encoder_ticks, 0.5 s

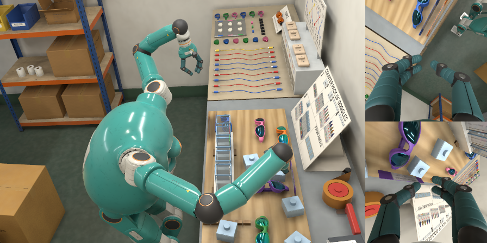R joints 102 66 -60 86 121 -71 -83, 570 -101 158, 2 64 -77, -58 64 51, 22, tips 0 -20 145, 12 19 146, -12 19 147. L joints 126 139 -58 130 -53 112 -122, 228 422 269, 18 0 -98, -85 -50 -16, 16, tips 0 17 145, 12 -16 146, -12 -16 147. Torso joints 407. Base. Camera 421 -1213 1220, -13 79 -60, 99 9 -11
3204,2799,1364,3032,3423,1235,1103,22,0,-20,145,12,19,146,-12,19,147,3483,3633,1394,3527,1447,3318,663,16,0,17,145,12,-16,146,-12,-16,147,407,0,0,2048

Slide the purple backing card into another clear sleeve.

3178,2710,1386,2815,3341,1123,436,22,0,-19,145,12,19,146,-12,19,146,3484,3633,1397,3524,1449,3320,664,16,0,17,145,12,-16,146,-12,-16,146,406,0,0,2048
